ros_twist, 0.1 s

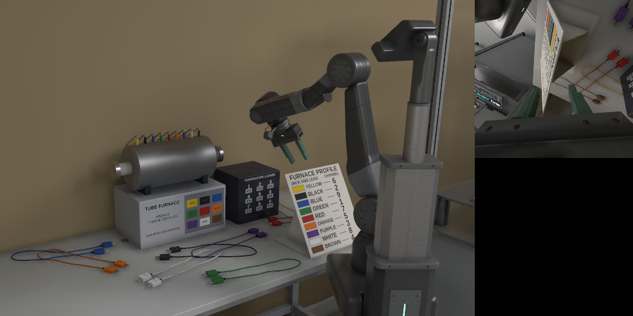R 413 198 309, 1 -50 -86, 56 72 -41, 50. Base. Camera -1393 466 781, 97 -3 -25, -2 -100 1

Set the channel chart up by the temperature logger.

twist: {linear: {x: 0.018, y: -0.079, z: -0.053}, angular: {x: 0.00, y: 0.25, z: -0.73}}
gripper: {position: 0.050}
cmd_vel: {linear: {x: 0.000, y: 0.000}, angular: {z: 0.00}}
